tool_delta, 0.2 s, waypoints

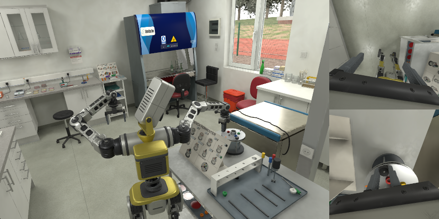R 431 838 1485, -1 100 0, 65 0 76, 25. L -393 631 1332, 0 100 0, 97 0 24, 110. Base. Camera 1004, -3 39 92, 100 7 0

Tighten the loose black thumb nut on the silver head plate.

R498500500500499557497 L500500500 B500500500
